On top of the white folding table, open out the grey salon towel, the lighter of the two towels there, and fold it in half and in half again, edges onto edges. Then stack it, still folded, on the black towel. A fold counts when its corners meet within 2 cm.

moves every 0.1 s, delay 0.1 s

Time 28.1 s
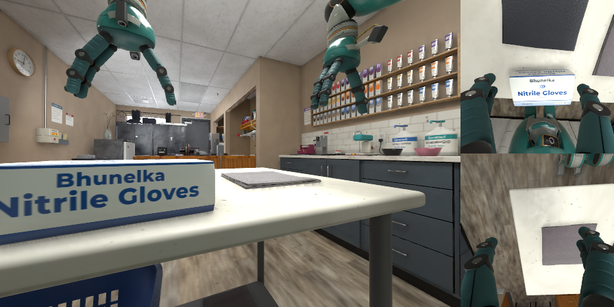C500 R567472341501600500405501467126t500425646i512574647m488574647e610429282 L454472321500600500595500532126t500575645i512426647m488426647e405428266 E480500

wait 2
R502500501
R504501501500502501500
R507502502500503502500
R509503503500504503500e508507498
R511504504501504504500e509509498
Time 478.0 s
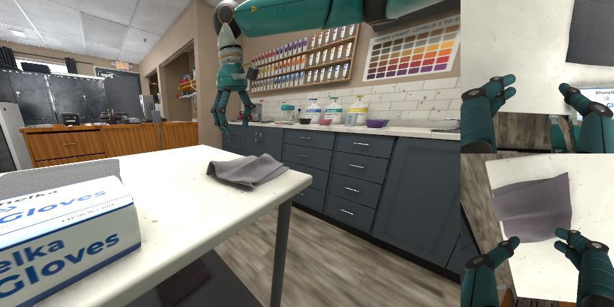C515 R504507359506600506425508435056t500463645i512536647m488536647e571447334 L381486255480595523575500566070t500544646i512458647m488457647e381465176 E460514

R507495509497500504500
R504497505
R501499501
hold
hold
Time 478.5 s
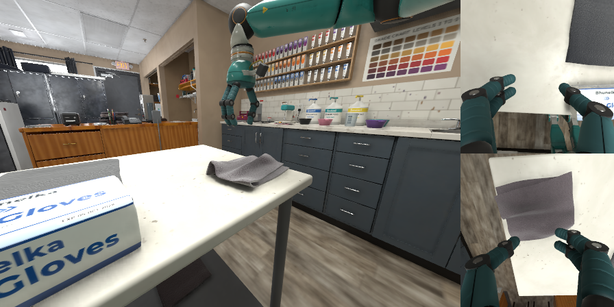C515 R507504363500600501425501434056t500463645i512536647m488536647e575447333 L381486255480595522575500566070t500544646i512458647m488457647e381465176 E460514

R501502499500496500500t500498500i500502500m500503500
R501505498499491500500
R501507497499487500500m500502500
R502507496500484500500
R502508496500482500500
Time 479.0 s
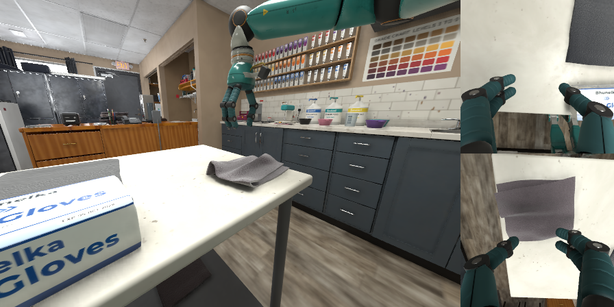C515 R507506362500600500433500426059t500461645i512538647m488538647e576448333 L381486255480595522575500566070t500544646i512458647m488457647e381465176 E460514

R502508496500482500500
R502508497500483500500
R502508496500483500500
R501508496500482500500
R501508496500482500500
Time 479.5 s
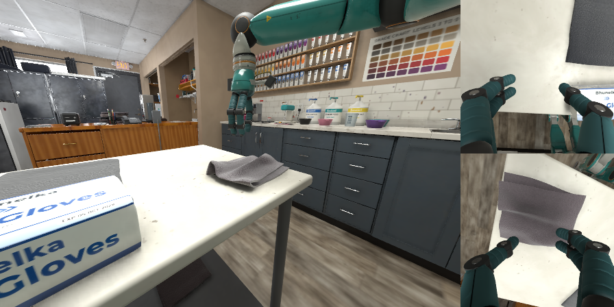C515 R509510360500600500461500408059t500461645i512538647m488538647e578449333 L381486255480595522575500566070t500544646i512458647m488457647e381465176 E460514

R502508496500482499500
R502508496500483499500
R502508497500483500500
R502509496500482500500
R502508496499482500500
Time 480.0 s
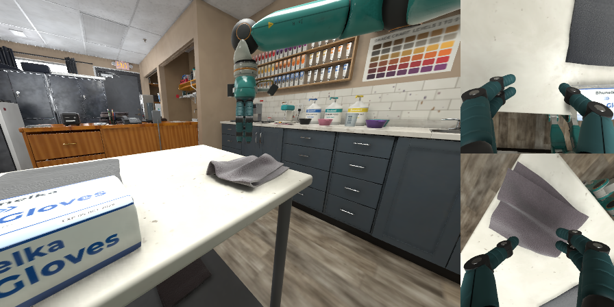C515 R510514358500600500494500400059t500461645i512538647m488538647e579450333 L381486255480595522575500566070t500544646i512458647m488457647e381465176 E460514

R502508496499483500500e501499499
R502508497500483500500
R501508497500482500500
R501509497500482500500
R501510498500483500500
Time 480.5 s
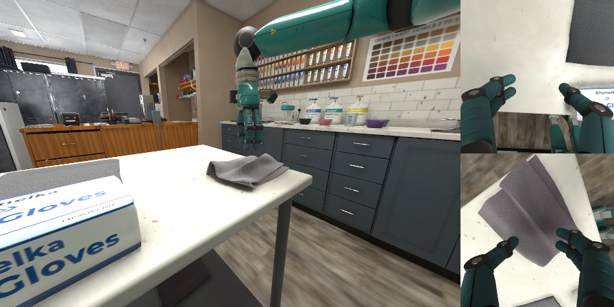C515 R511519355500600500527500404059t500461645i512538647m488538647e580451333 L381486255480595522575500566070t500544646i512458647m488457647e381465176 E460514

R501511499500483500500
R500511499500482500500
R500511500500482500500
R500511500500483500500
R500509500500486500500
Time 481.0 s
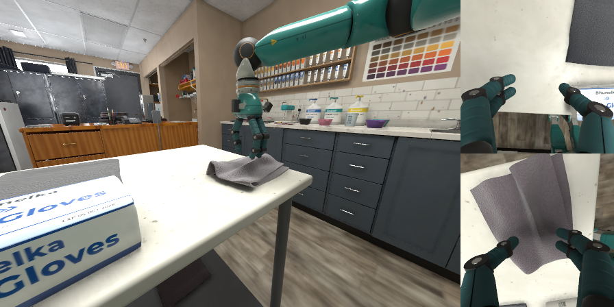C515 R511525355500600500558500418059t500461645i512538647m488538647e580453333 L381486255480595522575500566070t500544646i512458647m488457647e381465176 E460514

R500507500500489500500
R500505500500492500500
R500504500500494500500
hold
hold
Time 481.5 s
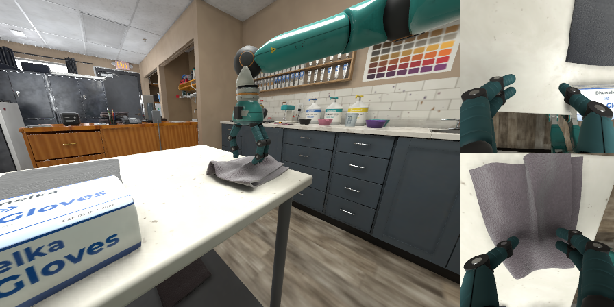C515 R511528355500600500573500431059t500461645i512538647m488538647e580454333 L381486255480595522575500566070t500544646i512458647m488457647e381465176 E460514

hold
R500501500
R500503500
R500505500
R500506500
R500506500
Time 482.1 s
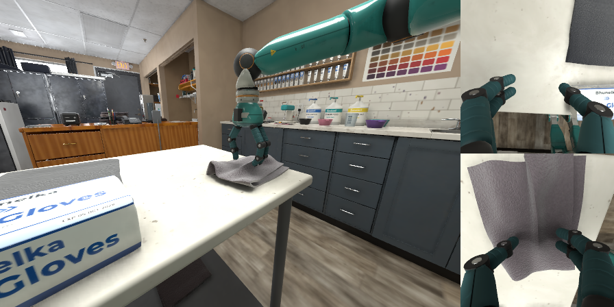C515 R511530355500600500573500432059t500461645i512538647m488538647e580455334 L381486255480595522575500566070t500544646i512458647m488457647e381465176 E460514

R500505500
R500505500
R500505500
R500505500
R500505500
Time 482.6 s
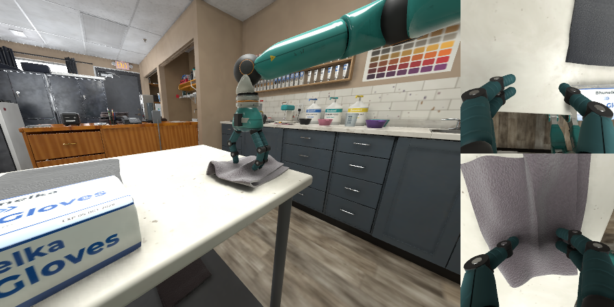C515 R511533355500600500573500432059t500461645i512538647m488538647e579456334 L381486255480595522575500566070t500544646i512458647m488457647e381465176 E460514

R500506500500499500500
R500506500
R500506500e497498501
R500500500e499501500
hold
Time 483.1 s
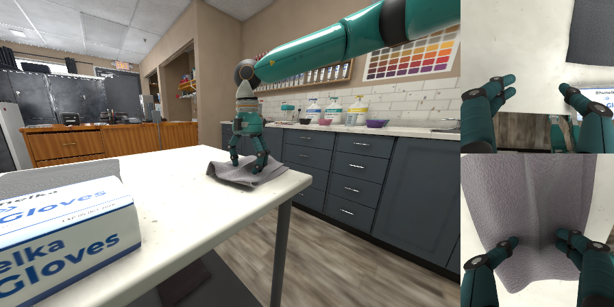C515 R511535355500600500573500432060t500461645i512538647m488538646e579456334 L381486255480595522575500566070t500544646i512458647m488457647e381465176 E460514

hold
hold
hold
hold
hold
R499501499500503500500
